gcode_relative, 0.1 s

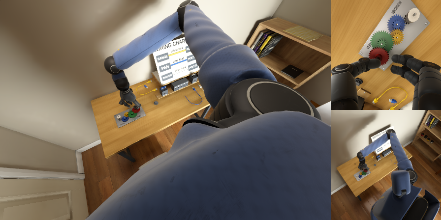R 642 -175 76, 0 -1 -100, 91 41 0, 24, tips 0 -24 158, 15 22 160, -15 23 160. Base. Camera 110 -51 799, 40 -34 -85, -65 -76 0

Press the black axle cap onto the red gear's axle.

G91 G1 X0.0 Y0.3 Z-2.0 A0.0 B0.0 C0.0 S24.0
